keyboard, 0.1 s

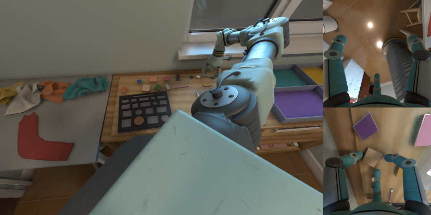R 318 565 653, 0 100 0, -38 0 -93, 53, tips 0 -46 146, 24 14 147, -25 14 146. L -629 256 -236, 1 100 0, -13 0 99, 142, tips 0 82 147, 71 -41 147, -71 -41 147. Base. Head -53 55. Camera 599, 0 82 57, 100 0 0

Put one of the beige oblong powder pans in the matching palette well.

-
